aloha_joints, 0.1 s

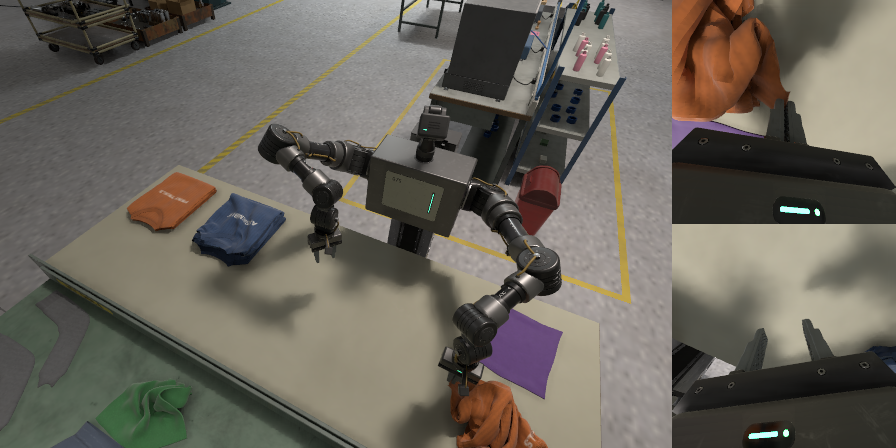R joints 126 28 -118 125 -64 21 -47, 438 -202 1010, -1 0 -100, 76 -65 -1, 50. L joints 107 29 -121 73 -73 20 -49, 622 328 934, 0 0 -100, -4 -100 0, 3. Torso joints 697. Base. Camera 1150 183 2016, -63 -30 -72, -45 89 2
[1.869, 0.506, -2.108, 1.274, -1.270, 0.356, -0.855, 0.03, 2.203, 0.494, -2.067, 2.174, -1.117, 0.363, -0.813, 0.45, 0.697, 0.000, 0.000, 0.000]

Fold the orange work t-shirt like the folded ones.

[1.960, 0.470, -2.127, 1.356, -1.281, 0.415, -0.759, 0.01, 2.203, 0.495, -2.067, 2.175, -1.117, 0.362, -0.813, 0.45, 0.697, 0.000, 0.000, 0.000]
